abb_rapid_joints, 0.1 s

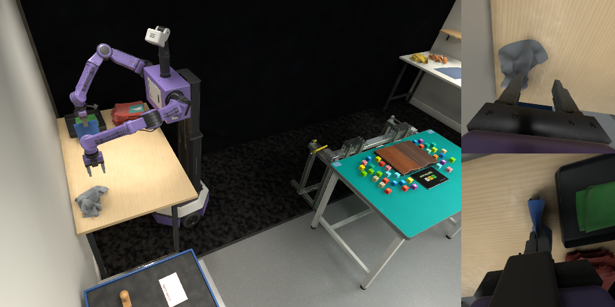R joints 125 26 25 92 -35 -57 55, 540 -239 943, 0 0 -100, -12 -99 0, 6. L joints 112 35 46 71 96 80 -96, 610 289 981, 0 0 -100, -99 12 0, 60. Torso joints 809. Base. Camera 761 1651 2219, -47 -60 -65, -83 56 8
T_ROB_R: MoveAbsJ [124.7,25.8,25.3,92.4,-34.7,-57.0,54.6], vmax, fine, tool0;
T_ROB_R: g_MoveTo 6.3;
T_ROB_L: MoveAbsJ [111.6,34.7,45.9,71.2,96.0,80.4,-95.9], vmax, fine, tool0;
T_ROB_L: g_MoveTo 60.0;
Set_torso [809.2];
Set_base [0.0,0.0,0.0];

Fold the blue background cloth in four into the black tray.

T_ROB_R: MoveAbsJ [124.6,29.4,22.9,92.5,-36.6,-55.8,51.2], vmax, fine, tool0;
T_ROB_R: g_MoveTo 2.3;
